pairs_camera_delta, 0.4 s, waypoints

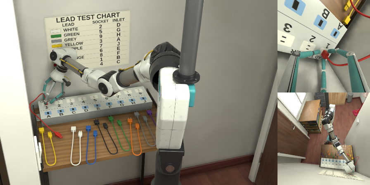R -495 45 2111, -45 81 39, -84 -23 -49, 31, tips 0 -20 199, 21 11 199, -20 11 200. Base. Camera 2116, 3 -83 -56

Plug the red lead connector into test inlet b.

position x=+37 y=-88 z=-56 rotation rx=-0.1 ry=+0.0 rz=-0.1 grip=+3 thumb thumb_x=+0 thumb_y=-3 thumb_z=+1 index index_x=+0 index_y=-1 index_z=+0 middle middle_x=-1 middle_y=+1 middle_z=+0 | base forward=+0 left=+0 turn_left=+0.0
